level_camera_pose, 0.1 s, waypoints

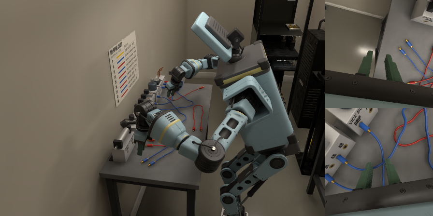R 23 826 1698, -27 90 33, 80 1 60, 28. L -123 728 948, -16 99 4, 21 0 98, 28. Base. Camera 916, -2 48 88, 100 4 0
R506707674473590533580501560028 L469682487484599504521500598028 B500500500

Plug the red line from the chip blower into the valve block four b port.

R516707684484591539593500536028 L469682487483598504521500598028
